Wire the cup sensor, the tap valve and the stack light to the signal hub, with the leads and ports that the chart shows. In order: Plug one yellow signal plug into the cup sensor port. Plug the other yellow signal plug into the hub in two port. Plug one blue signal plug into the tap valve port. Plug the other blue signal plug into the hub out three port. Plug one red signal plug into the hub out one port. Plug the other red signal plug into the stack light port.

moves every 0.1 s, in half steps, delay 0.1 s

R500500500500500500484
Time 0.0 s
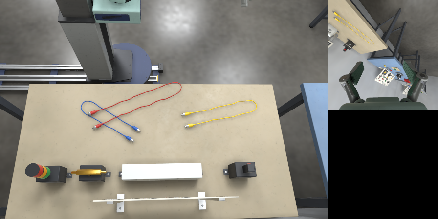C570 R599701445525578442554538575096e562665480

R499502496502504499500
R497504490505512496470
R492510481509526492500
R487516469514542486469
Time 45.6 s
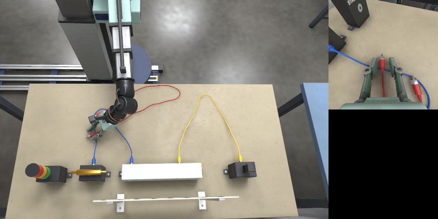C570 R435764312432564464453500588031e471724357

hold
hold
hold
hold
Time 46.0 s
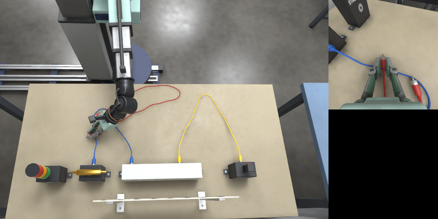C570 R435764312432564463452500588014e470724358

hold
hold
R503490497
R505476493
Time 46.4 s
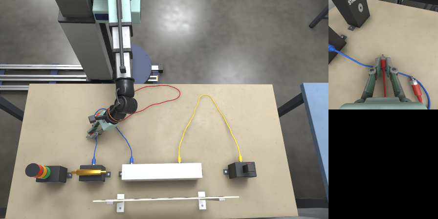C570 R435764312432564463452500588013e470724358

R513450484500494500500
R524428472500490500500
R542414459500482500500
R559414452500474500500
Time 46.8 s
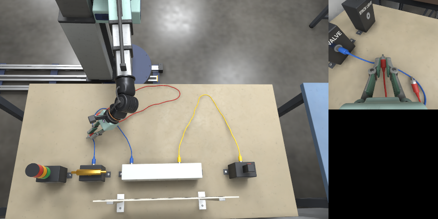C570 R439753308435564460448500585013e473715355

R583434453500462500500
R603456457500452500500
R621480463500444500500
R629490467497440500500
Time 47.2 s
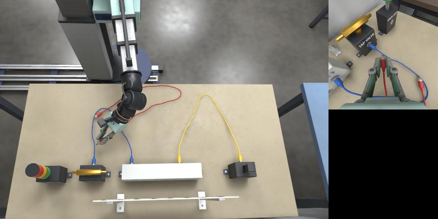C570 R455744300447565445427499569013e481707356

R636498469499436498500
R637500470499436498500
R637502470499436498500
R634504473499436498500
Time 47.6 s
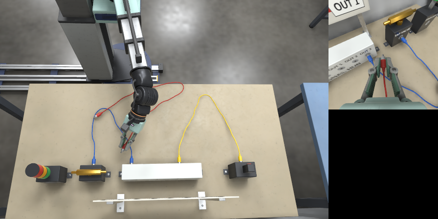C570 R479743295472564429407500537013e489706359

R625520483499440498500
R611536495500446500500
R587554507500458500500
R564560511500468500500
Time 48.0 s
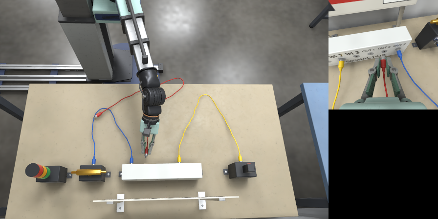C570 R499748293496564423400500505013e494711360

R538552507
R520532499500490497500
R507516496
hold
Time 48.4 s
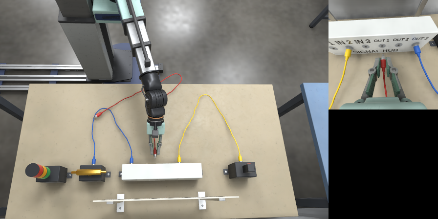C570 R505755293503564423400501496013e495717361

hold
R500500500
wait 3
R500498494501498502500
R501494486504498502500
R501492476507498502500
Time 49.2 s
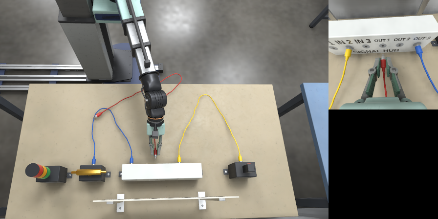C570 R505755293504564424400500496013e495716359

R503492469507500502500
R503494469
R502496472503500500500
R501498476
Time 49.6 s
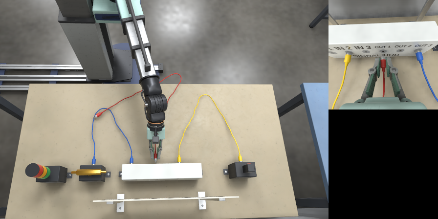C570 R505754287503567426400500496013e496714353

R501500476
R502502477
R502502477
hold
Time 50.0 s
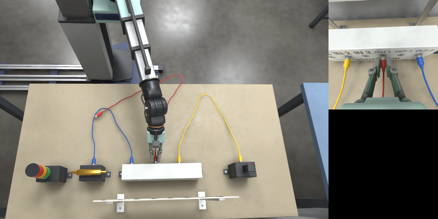C570 R505753285503568427400500495013e496714350

hold
hold
hold
R500502497
R501502504
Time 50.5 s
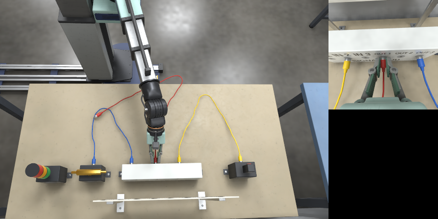C570 R505754284503568427400500495013e496714350

hold
hold
hold
hold
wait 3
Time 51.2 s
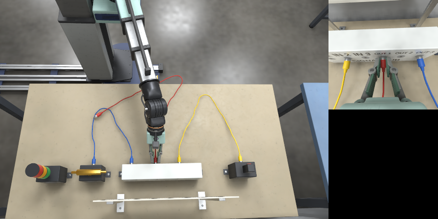C570 R505754284503567426400500495013e496714350

R501500504501500502518
hold
hold
hold
R500500500
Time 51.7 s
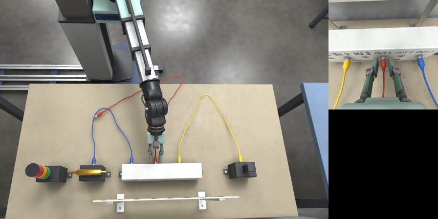C570 R505754285503567426400499495031e496714351

hold
hold
hold
R500492506
R498484513
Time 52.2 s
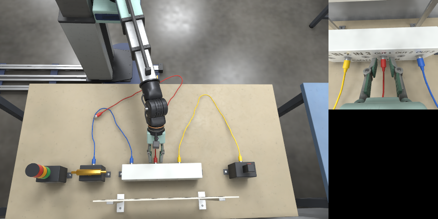C570 R505754285503568426400499495032e496714351

R488472529500506500500
R471468543500512500500
R445476559500524500500
R420488573500534500500
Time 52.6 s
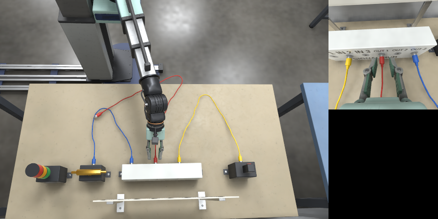C570 R502749290500568426400499500032e495710357

R403500580499542498500
R394504585499544498500
R391508585500546500500
R389508586500548500500
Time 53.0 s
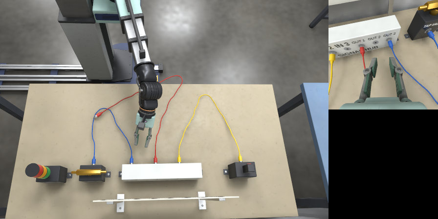C570 R485749304483567428403500524032e488710371

R388508585500550500500
R389508586500550500500
R391508585500548500500
R391508585501548502500
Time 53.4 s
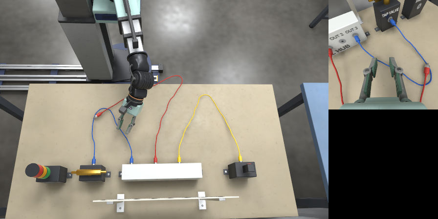C570 R466750319463567436414501551031e480711381

R391508582501546502500
R400508577501544502500
R420506560500536500500
R444504542500526500500
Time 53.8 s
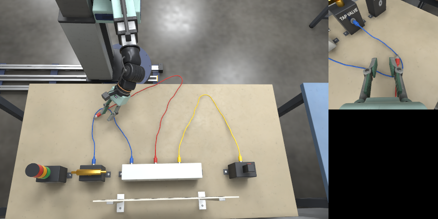C570 R447751334447567449431500572032e473712388

R470504523
R488502510501506502500
hold
hold
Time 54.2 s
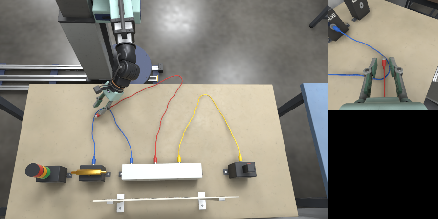C570 R442752338443567453437500578032e471712389

hold
hold
hold
R497508497500500500491
R495518497
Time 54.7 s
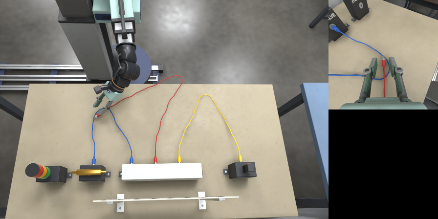C570 R442752338442567454437500578031e471712389

R491532492
R491542492
R491546492
R493544495498500501500
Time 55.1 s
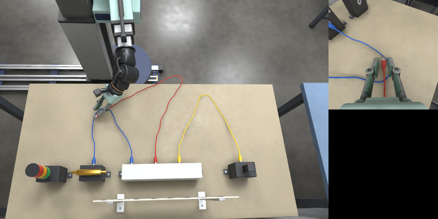C570 R440759337442567454437500578022e470718387

R495532497
R499522498
R500512500
hold
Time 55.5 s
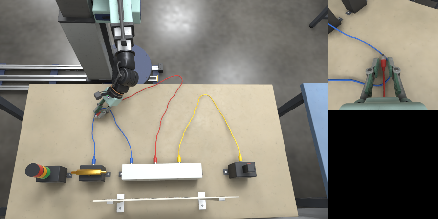C570 R440763336442566453437500578023e470722387

hold
R500500500502500499477
hold
hold
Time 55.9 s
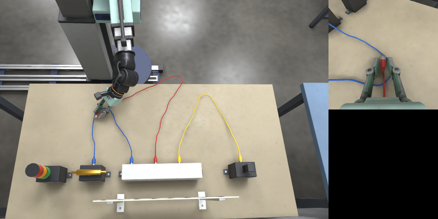C570 R440764336442567453437500578022e469722387

hold
hold
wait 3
R497494500500498500500
R492486499500494500500
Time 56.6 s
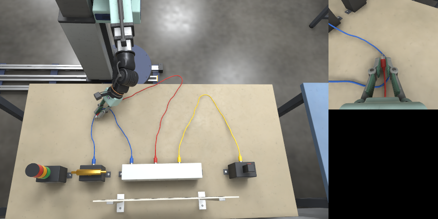C570 R440763336442567453437500578014e469722387

R477478491500484500500
R461474478500474500500
R440478457500460500500
R426482437498448501500
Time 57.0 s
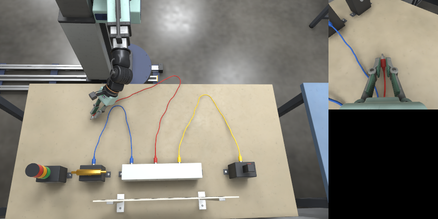C570 R434760333450568446427500568014e461718388

R416486419498442501500
R413486406498440501500
R410486400498438501500
R409486399498438501500
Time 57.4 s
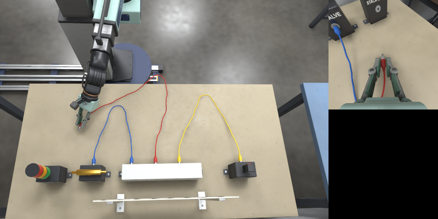C570 R419757317472568432408500538014e439717381

R412486396498442501500
R421486394498446501500
R437488398498454501500
R454492408497464500500
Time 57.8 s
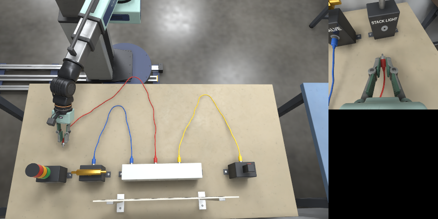C570 R405755299495567426400500506014e415715365

R473496431497478500500
R487498454500488500500
R496498477
hold
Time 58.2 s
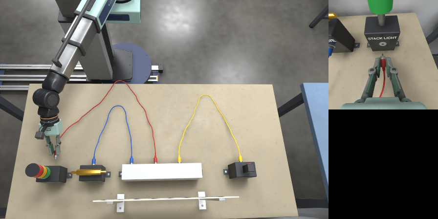C570 R401754289503567426400500496014e407715355

hold
hold
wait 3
R499498493500504500500
R498496486500506500500
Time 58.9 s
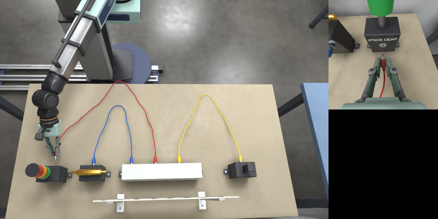C570 R401754289503567426400500496014e408715355

R501494476500510500500
R501492470500510500500
R503492469500508500500
R502494472
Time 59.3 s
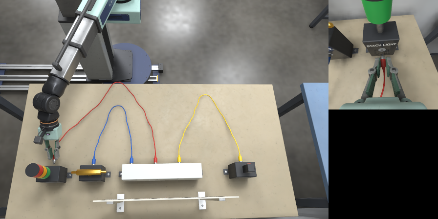C570 R401753284499567426400500502014e409714350

R502498475
R502500477
R502500477
R500500479
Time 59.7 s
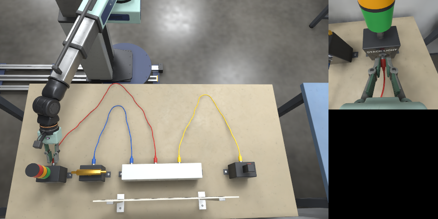C570 R402753282498568427400500502014e410713347

R499500480
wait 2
R498500488497502500500
R498500491
R499500498
R498500504
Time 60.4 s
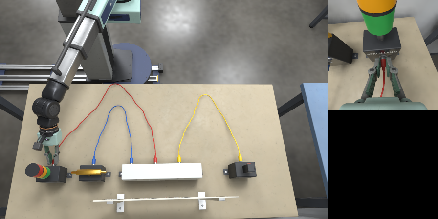C570 R402753281498568427400500503013e410713346

hold
R498500504
R498500504
hold
hold
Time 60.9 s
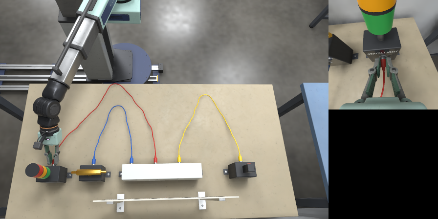C570 R402753281498567426400500503013e410714347

hold
hold
R497500503501500502517
R498500501
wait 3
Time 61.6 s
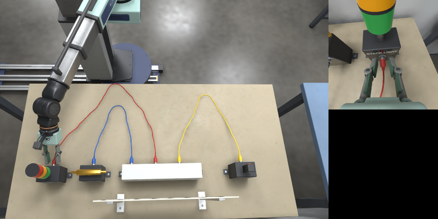C570 R401753281498567426400500503031e410714347

hold
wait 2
R500492506
R499482511
R498464525
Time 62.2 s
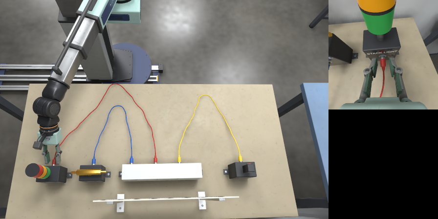C570 R402752282498567426400500503031e410712347

R497446537500500500540
R498426554500500500540
R498410565500500500540
R499406569500500500540
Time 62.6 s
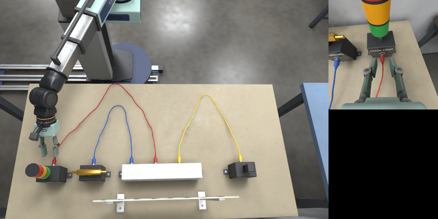C570 R401740290498567426400500503048e410702356

R498412565500500500540
R497432552500500500525
R497452537
R498474520
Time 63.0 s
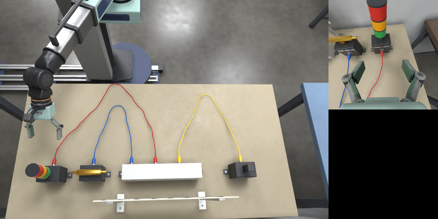C570 R401727300498567426400499503095e410691365

hold
hold
hold
hold
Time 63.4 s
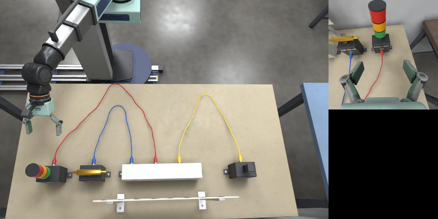C570 R401725301498567426400500503095e410690366

hold
hold
hold
hold
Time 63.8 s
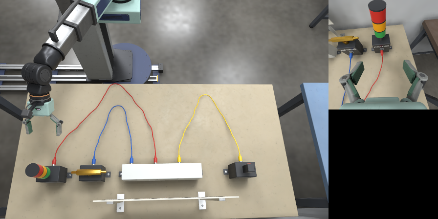C570 R401725301498567426400500503095e410690366

hold
